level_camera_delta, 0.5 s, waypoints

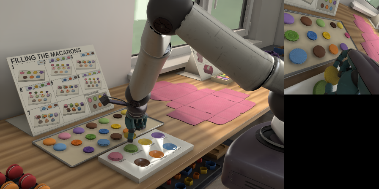R -3 555 1064, 0 100 0, 0 0 100, 24, tips 16 19 107, 16 74 108, 6 43 69, -10 41 61, -22 40 55. Camera 599, 2 34 94, 100 -7 0

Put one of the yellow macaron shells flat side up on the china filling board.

R554517527500500500498t501501500i500499500m500500500r500500500l500500500
